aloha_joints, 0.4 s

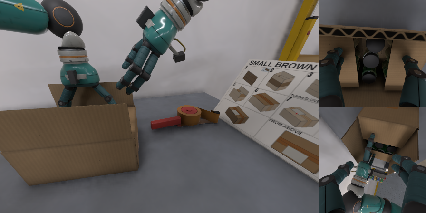R joints 117 43 -111 96 -31 21 16, 484 82 1025, 11 69 -71, -92 -20 -34, 85, tips 0 -52 146, 12 51 147, -12 51 146. L joints 78 55 -70 89 -94 85 -31, 505 212 903, 0 -1 -100, 16 -99 1, 126, tips 0 76 145, 12 -73 147, -12 -74 147. Torso joints 485. Base. Head 0 26. Camera 199 0 1073, 90 0 -44, 0 -100 0
[1.360, 0.960, -1.214, 1.548, -1.637, 1.475, -0.545, 1.00, 0.000, 0.076, 0.145, 0.012, -0.073, 0.147, -0.012, -0.074, 0.147, 2.042, 0.750, -1.946, 1.667, -0.534, 0.371, 0.274, 0.68, 0.000, -0.052, 0.146, 0.012, 0.051, 0.147, -0.012, 0.051, 0.146, 0.485, 0.000, 0.000, 0.000, -0.002, 0.452]

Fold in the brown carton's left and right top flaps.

[1.360, 0.955, -1.222, 1.541, -1.647, 1.475, -0.544, 1.00, 0.000, 0.074, 0.146, 0.012, -0.071, 0.148, -0.012, -0.072, 0.147, 2.308, 0.784, -2.211, 2.060, -0.675, -0.244, 0.216, 0.68, 0.000, -0.052, 0.145, 0.012, 0.051, 0.147, -0.012, 0.051, 0.147, 0.485, 0.000, 0.000, 0.000, -0.001, 0.452]
